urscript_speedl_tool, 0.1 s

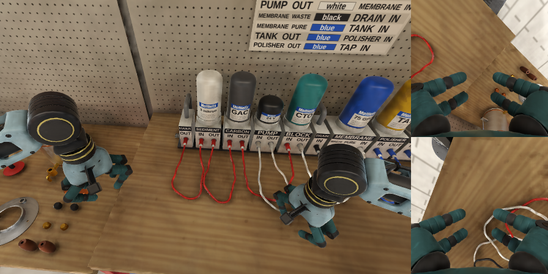R 228 488 185, 0 100 -1, -49 1 87, 39, tips 19 -28 112, 19 27 112, -19 28 112, -19 -27 112. L -240 419 236, 0 100 -1, -83 0 -56, 37, tips 19 27 111, 19 -26 110, -19 -26 110, -19 26 110. Base. Head 0 45. Camera 565, 0 71 70, 100 0 0

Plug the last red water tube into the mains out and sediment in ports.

speedl(in_tool([0.000, -0.012, -0.002, -0.03, -0.01, 0.00]), a=5) # right
rq_move(167) # right
set_thumb([0.000, 0.000, 0.000]) # right
set_index([0.000, 0.000, 0.000]) # right
set_middle([0.000, 0.000, 0.000]) # right
set_ring([0.000, 0.000, 0.000]) # right
speedl(in_tool([0.013, 0.001, -0.006, 0.01, -0.02, 0.00]), a=5) # left
rq_move(171) # left
set_thumb([0.000, 0.000, 0.000]) # left
set_index([0.000, 0.000, 0.000]) # left
set_middle([0.000, 0.000, 0.000]) # left
set_ring([0.000, 0.000, 0.000]) # left
set_base([-0.235, -0.082, -0.13])
set_head([0.00, 0.00])
